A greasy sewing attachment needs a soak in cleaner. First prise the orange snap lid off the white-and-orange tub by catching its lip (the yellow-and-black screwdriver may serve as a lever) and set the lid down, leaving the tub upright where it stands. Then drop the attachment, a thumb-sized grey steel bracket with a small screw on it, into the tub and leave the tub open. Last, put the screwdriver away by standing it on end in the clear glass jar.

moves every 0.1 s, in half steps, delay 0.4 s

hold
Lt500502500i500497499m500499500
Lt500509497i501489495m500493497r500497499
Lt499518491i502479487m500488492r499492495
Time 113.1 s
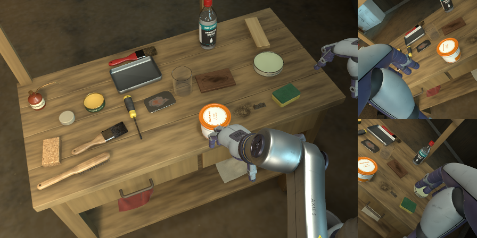C554 R592683416498600502453497588106t516488636i528615637m506616638r482616634 L522696366500600500546500411106t517512636i528385637m506384638r482384634

Lt501523484i503476481m500479485r498482488
Lt501520484i502481482m500479484r497476482
Lt502512489m500487488r498482485
Lt498505494m500492492r499491492
Lt499502497i500499498m500495494r499494494
hold
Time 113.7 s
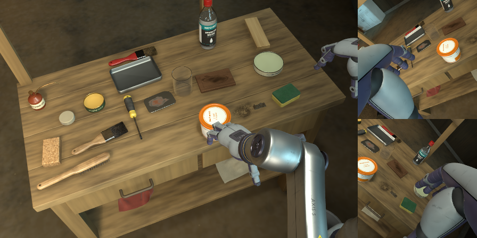C554 R592683416498600502453497588106t516488636i528615637m505616638r482616634 L522696366500600500546500411106t517536622i531360620m505364624r481367623

hold
Rt500498500i500503499m500501500
Rt500491496i501512494m500507496r500503498
Rt498482491i502521487m500513492r499512493
Rt500477485i503524482m500520486r498521485
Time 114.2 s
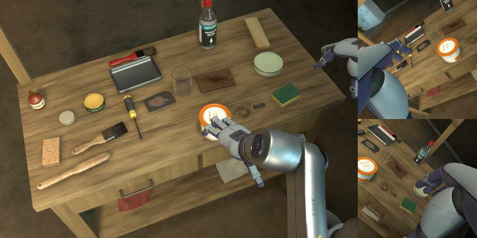C554 R592683416498600502453497588106t516488636i528615637m506616638r482616634 L522696366500600500546500411106t517541615i532356614m506355615r479354611

Rt502480484i502518483m500519484r498522483
Ri501510488r498519484
Rt499495494m500510490
Rt499498497
Rt499500499i500499502m500502499r500499500 Li500500501m500500501r500501500
R491508505498502501500m500500501 L495508508502500496500
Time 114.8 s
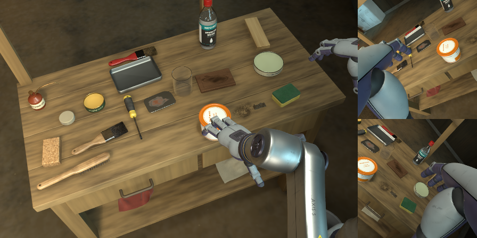C554 R592683416498600502453497588106t517462620i532642618m506638622r480638618 L522696366500600500546500411106t517541615i532356614m506354614r479354611

R476520515495504503500i500500501m500500501 L488522519507498489500r500501501
R455538523491508505500t500504503i499495504m500496504r500496504 L477542535512498481500t500498501i500502501m500501500r500501501
R436552530488510507500i500497502m500498501r501494506 L469558549518496475500t500499500i500502501m500501500
R426564536486512511500t500510508i500492505m500495502r501494506 L463564558520496471500t500499501i500503502m500501501r500502502
R428568540486514511500t500504504i500496504m500496504r500497503 L461562559522496468500i500500501r500501501
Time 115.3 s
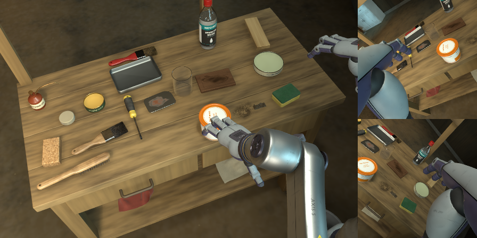C554 R590684417497600501454498589106t516460616i532643616m506644617r479644612 L522697367502600501546500411106t517541615i532356615m506354615r479355611

R431568540486514511500t500502503i499492508m500491509r501495504 L463564562522496468500i500499500m500499500r500503503
R427568542486514511500t500501502i500498503m500492508r501495505 L464566564523494469500t500495503i500502501m500501500r500503503
R427568542486514511500t500507506i499496504m500490508 L464568564523494469500t500498502i500503503m500503503
R428568540486514511500t500509506i499494504m500495504r501495504 L462566561523496469500t500497502i500504502m500502501r500502502
R428568540486514511500t500510506i499489508m500495504r501494504 L461566559521496469500t500491506i500507504m500504502
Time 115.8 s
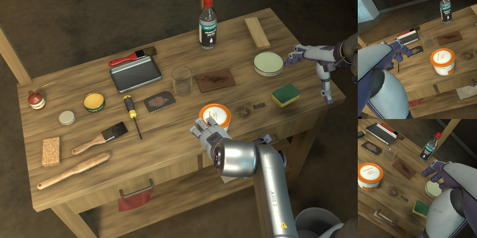C554 R573700425489599489463506593106t516467622i531636621m506639621r480638619 L514712382527595517549502413106t516539617i532358617m505355616r479357613

R425570539486514511500t500507504i499494504m500495503r501494504 L461568559521496469500t500501499i500501500m500501501r500502501
R424570540486514511500t500505503i499492505m500495503r501490507 L463570562522496468500t500496503i500503502m500502501r500502502
R427570538487514510500t500503502m500495504r501495503 L462568564523494469500t500503499i500498500m500500502
R429568537487512510500t500503502i499490506m500491506r501492505 L461568566522494470500t500500501i500501503m500504505r500502502
R429566537486512511500t500506503i500496502m500495503r501494503 L462568568521496469500i500501502
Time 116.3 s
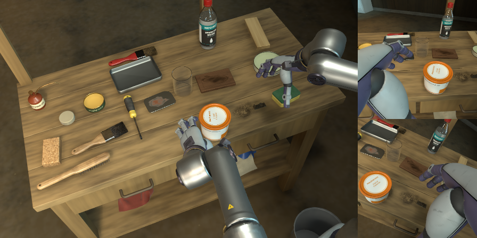C554 R552718435478595477474517595106t516477630i530626630m505628631r481629626 L505730399551578536553504415106t516533621i531363620m505359618r480360617

R428566540486514511500t500508504i500496503m500494503r501490503 L464568567522496468500t500498501i500501500m500501500r500502502
R427568542486514511500t500509504i500496502m500494501r500495502 L466566563522496468500t500491506i500505502m500502500
R439560535489512509500t500508502r500496501 L472558554520496471500t500499502i500502502m500502502
R460544522493510507500t500503501i500495501m500495500r500496500 L480542540515498479500t500498501i500501501m500502501
R479524511496506505500t500502500i500495500m500496500 L489522523509498488500t501491504i500506503m500505502
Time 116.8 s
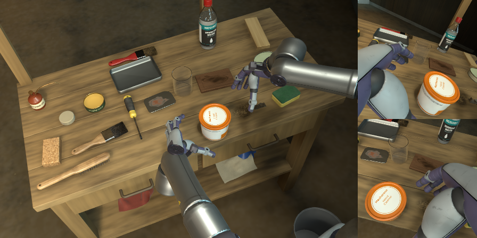C554 R532736445466588467483529594106t516484634i529617636m506618637r482618633 L496747417568552551558504418106t516534621i531364622m505362623r480363619

R491512505t501510502i500495501 L496510509t500503499i500499500m500501501
Rt501519502i500492502m500496500 L501500502t500498502i500502501m500501501
Rt500499500i500501500m500499500 Lt500494503i500504502m500502501
Ri500502499 Lt500504497i500498499m500499500
Rm500501500
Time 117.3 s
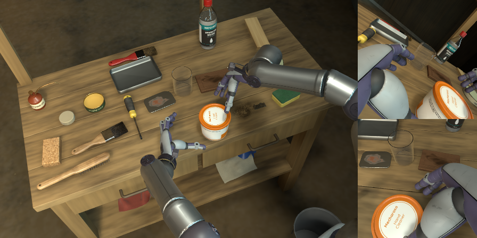C554 R519748451458583463489536593101t516493637i528610638m506610638r483610634 L490758428575532558560503420106t517526626i530369625m505366624r480364620

Rm500501500 L504502502t500508496m500497499r500501501
L515506512t500500501i500499500m500499500
L528514523t500500501i500502502m500502502r500503502
L545524536t500498502i500501501m500501501
L557534543t500493504i500505502m500504501r500503502
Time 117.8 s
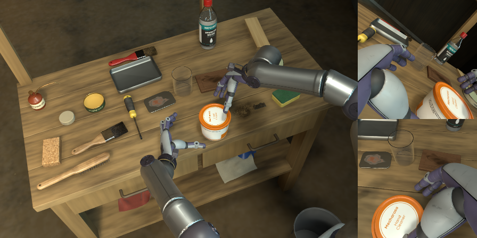C554 R519748451458583463489535593098t516494637i528609638m505609638r483610634 L490758428575531558561503420106t516530624i531366624m505365624r480364620

L557536543t500498501i500501500m500501500
L551534537t500497502i500503502m500502501r500502502
L539526530t500504498i500499501m500501502
L531520523t500502499i500499499m500499500r500501501
L524512520t500494503i500503501m500502501
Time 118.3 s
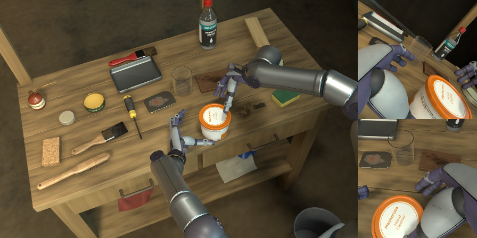C554 R519748451458583463489535593099t516494637i528609638m505609638r483610634 L501764437575532558560503420106t517527627i530369626m506367625r481367623

R500504500 L520508518t500497502i499505504m500504504r500504503
R501516497 L511504510t500492505i499509508m500510508r501509506
R501530494 L504500502t500493504i499508507m500511508r501512508
R501536494 Li499511507m500512507r501513507
R501540494 Li499514505m500513504r501512504
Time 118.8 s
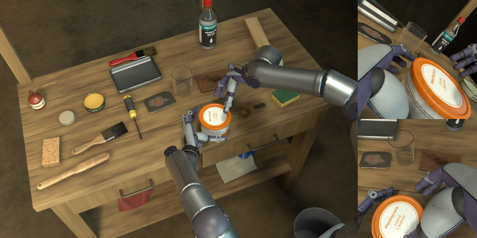C554 R519748451458583463489535593099t516494637i528609638m505609638r483610634 L510770444575532558560503420106t516525628i530370627m505368627r481369625

R500536493 Lt500495502i499514503m500512502r501512501
R498530489 Lt500492504i499511502m500511501r501512500
R498518482 Lt500490503i499509500m500511500r501512500
R498506478 Lt501502499i499511500m500513500r501512500
R499498479 Lt501502499i500501500m500507500r500503500
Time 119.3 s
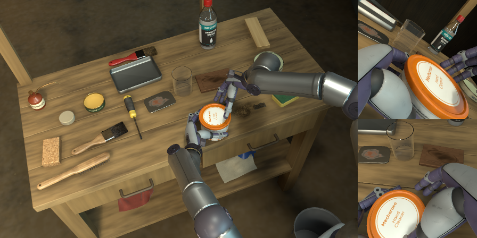C554 R520756450458583463489536593099t516494637i528609638m505609638r483610634 L511770445575532558560503420106t516517633i528387637m505386637r483387634

R498494482 Lt501488503i500504501m500500501r500501500
R498490489 Lt501473506i500506501m500499500r500498500
R499488494i499494502 Lt501467506i499513502m500502500r500501500
R498488497i499491503 Lt501470505m500504499r500503500
R498490497i499490503 Lt501472505i499516502m500507500r500506500
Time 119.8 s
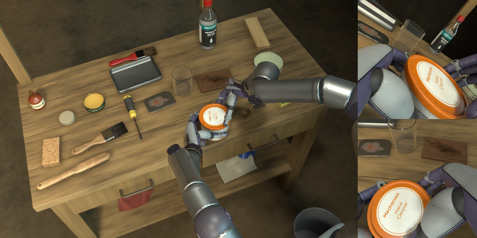C554 R519759445457583464489535593101t516494637i528612637m505609638r483610634 L511770445575532558560503420102t516517633i527397638m505400638r484401634

R497490499i499489503 Li499517501
R497486499i499488503
R497482499i499487503
R497482499t500496499i499491503m500503500r500505500
R495486496504500495500m500504500 L502502503500500500500
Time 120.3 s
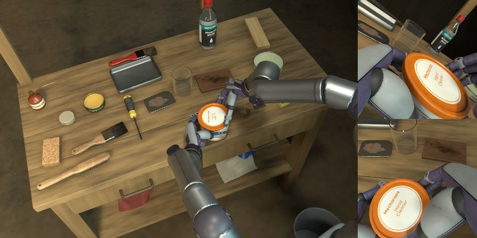C554 R519757445458583464490536593103t516494637i528615637m506611638r483610634 L511770444575531558561503420100t516512635i527395639m505397638r484399634

R489490490510502489500t500496499
R484500486516504481500t500493497i500501499m500508498r499507498
R478506483520506476500t500497499i500499500m500502500r500502500
R477510481523506472500t500493497i501505497m500507497r499506497
R479510485525506473500t500490494i501508494m500509494r499509494
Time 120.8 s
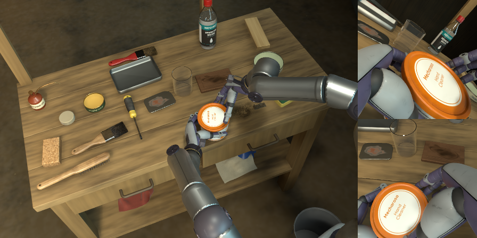C554 R519753445460585466491534594105t516490636i528610639m505613638r483614634 L511770444575531558560503420100t516513635i527396638m505398638r484400634

R480512486528504473500t502486492i502514489m500515489r499510493
R483514492529504475500t501494497i501505497m500502499r500501500
R485514495530504477500t500499499i501505497m500501499r500502499
R487514494530502479500t499497497i501505497m500502498r499506496
R490512495523502484500t497496497i501506497m500505496
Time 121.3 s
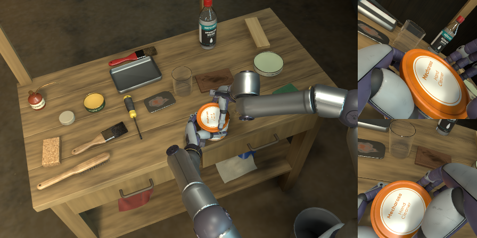C554 R515756442479597487503514599106t516480632i529620633m505624633r482623629 L511770444575531558561503421099t516513635i527396638m505398638r484400634

R492508495514502489500
Rt500498499i500501500
R500502500502500499500
hold
hold
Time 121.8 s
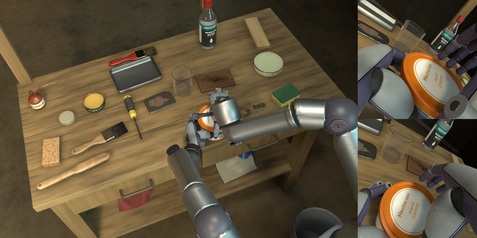C554 R512759442498599511506489599106t516473627i530631627m505631628r481631624 L511770445575531558560503420099t516513635i527396638m506397638r484400634

Rt501503502i500496503m500497503r500497502
Rt501509505i499491506m500491506r501491506
Rt500512507i499488508m500488508r501489508
Rt500509505i499488507m500488507r501489507
Ri499488505m500488505r501489505
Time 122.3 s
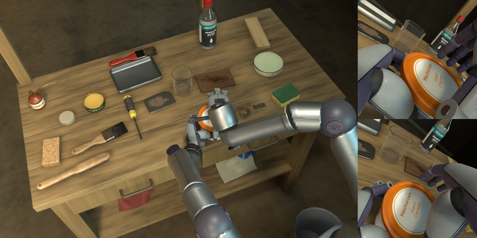C554 R512760442499599513506487599106t516472627i530630628m506631628r481632624 L511770445575531558560503420099t516513635i527396638m506397638r484400634

Rt500501500i500502498m500488502r501488503
Rt500503501i501505497m500489501r501489502 Lt499472504
Rt500501500i500502500m500499501r500496501
Rt500507502i500495503m500499501
Rt500513503i499490504m500497501
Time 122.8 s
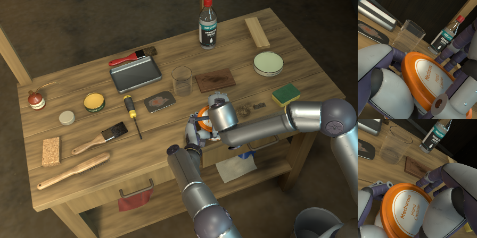C554 R512760442499599513506487599106t516483633i529616636m505614637r483614633 L511770445575531558560503420099t516513635i527396638m505397638r484400634

Rt500516504i499490503m500495501
Rt500513503m500493501
Ri500492503m500491501r500499500
hold
hold
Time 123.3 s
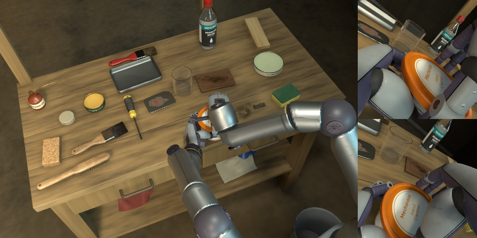C554 R512760442499599513506487599106t517487634i529616637m506614638r483610634 L511770445575531558561503421099t516512635i527396638m506397638r484400634

Rm500492500
R500502500499500498500
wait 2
R501484502
R501466506
R513460520
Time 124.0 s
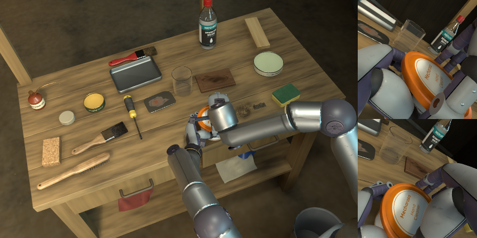C554 R512760442500599513506487599106t517487634i528616637m506614638r483610634 L511770445575531558561503420099t516512635i527396638m506397638r484400634

R525470541497500499500 Lt499480504i499512501m500505499r500504500
R541486566496500500500 Lt500493502i500504501m500502500r500501500
R551500583494500501500 Lt500501500i500499500m500499500r500499500
R557504589496500500500 Lt500501499i500499500m500499500r500499500
R553510587496500500500 Lt500501499i500499500m500498500r500498500
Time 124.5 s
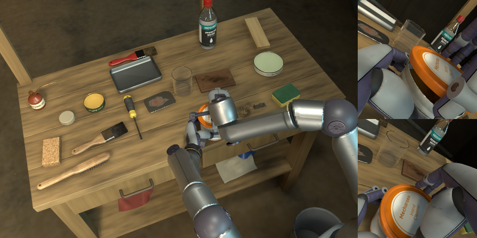C554 R514753445500599513506487599106t517486634i528615637m506613638r483610634 L511770445575531558561503420099t516512635i527396638m505397638r484400634

R545536578496502500500 Lt500501498i500499500m500498500r500497500
R536566562496502500500 L499498498t500506496i501494500m500493500r499493500
R521588539 L489488490t500511494i502483494m500482496r498483498
R506594513 L475476478t499515492i503475488m500482493r498479494
R500576500 L456460466t499513492i502483490m500482491r498478491
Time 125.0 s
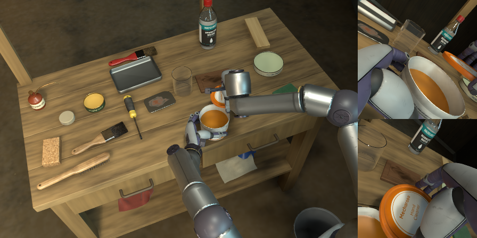C554 R528754467499600507506493600106t517486634i528615637m506613638r483610634 L511770445575531558560503420104t516514634i528393638m505395638r484398633

R502554499 L444450455t499507495m500489493
R502536499 L439448446t501501499i500500499
R500530500498500501500t499509502i500495501m500494501 L436450438t501498501
R500514500t500503501i500498501m500498501 L444458429t501497502r500500499
Rt500499500i500501500m500501500r500501500 L452466422t500497501
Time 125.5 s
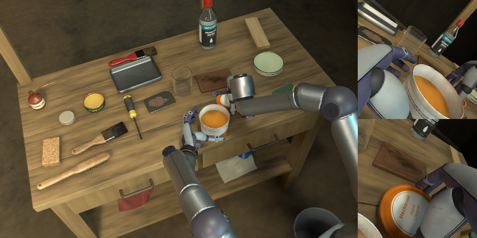C554 R532775473500600506507494600106t517486634i528615637m506613638r483610634 L504763439575531558561503421106t515532625i530369628m506373630r481372627

Rt500499499i500501499r500502500 L456472417
Rt500498499i500502499m500502500r500503500 L457474414t500499500
Rt500498498i500503498m500502499r500503500 L454472413
R500498500t500495497i501507496m500507497r499507498 L451470413
R500484500t500494497i501507496m500510495r499512495 L451472413
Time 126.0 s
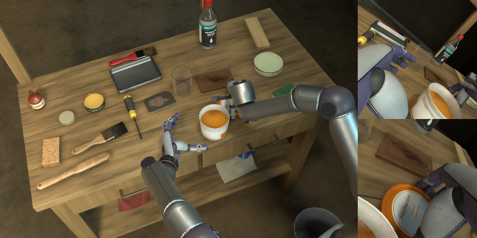C554 R532780473499600505507495600106t517485634i529616637m505615638r483610634 L490752421575531559561503421106t516528626i530370628m506369628r481369624

R502466499t500497499i500503498m500506497r499509496 L453472412
R509444499500496500500t500499500i500501499m500503498r499507496 L453472412
R521432496500494500500t500503502i499495503m500495502r500497502 L454472413
R537444496500488500500t500508505i499490505m500490504r501490504 L458476413
R553468495499480498500t500512506i499487505m500488504r501489504 L458478413
